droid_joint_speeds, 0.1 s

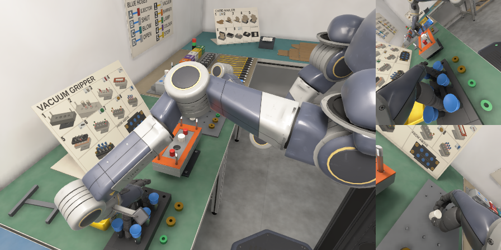R joints -27 33 54 95 -7 -83 -34, 543 -260 848, 0 0 -100, 100 6 0, 18, tips 16 30 124, 24 62 125, 6 64 125, -10 40 59, -21 40 54. L joints -6 91 119 70 -81 -97 -148, 483 282 847, -3 -4 -100, -11 99 -3, 96, tips 17 1 125, 20 -91 126, 5 -153 102, -18 -145 97, -38 -123 85. Torso joints 555. Base. Camera 210 572 1411, 32 -75 -57, -92 -40 0

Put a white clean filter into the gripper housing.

[0.04, 0.11, -0.07, 0.09, -0.08, -0.17, 0.01, 0.97, 0.000, 0.000, 0.000, 0.000, -0.012, -0.002, 0.000, 0.000, 0.000, 0.000, 0.000, 0.000, -0.003, 0.009, -0.013, 0.00, 0.00, 0.00, 0.00, 0.00, 0.00, 0.00, 0.03, 0.000, 0.000, 0.000, 0.000, 0.000, 0.000, 0.000, 0.000, 0.000, 0.000, 0.000, 0.000, 0.000, 0.000, 0.000, 0.000, 0.000, 0.000, 0.00]
